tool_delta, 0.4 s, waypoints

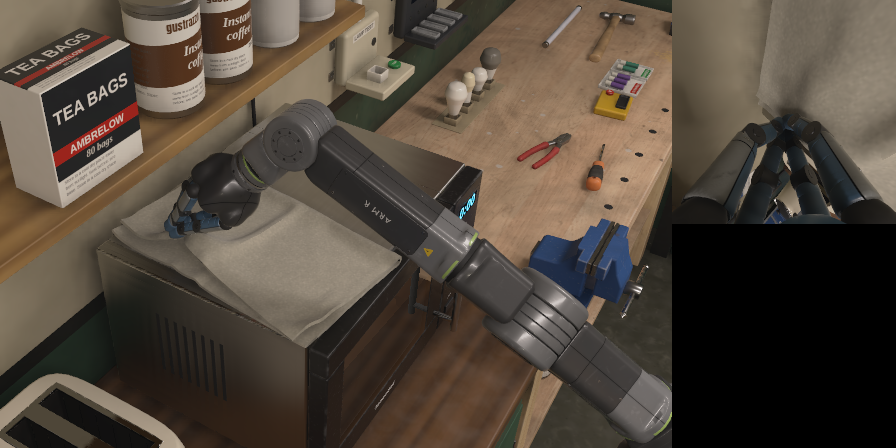R -193 756 952, -67 72 19, 29 49 -82, 0, tips 0 -7 150, 10 -3 150, -1 8 152, -6 0 152. Camera 1093, 2 62 78, 100 -3 0

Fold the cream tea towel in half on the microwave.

R478519500t500520488i472503482m501468482r530500483
